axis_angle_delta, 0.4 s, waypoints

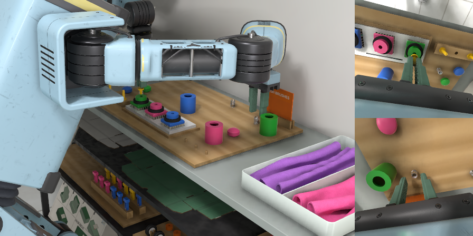R 605 -185 56, 0 0 -100, 0 100 0, 31. L 383 86 105, 1 0 -100, 1 100 0, 6. Base. Camera -385 -1217 612, 52 76 -38, 82 -57 0

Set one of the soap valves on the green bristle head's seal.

right position: 0.0 0.0 0.0
left position: 0.0 0.2 -0.5; gripper: 0.0
base: 0.0 0.0 0.0
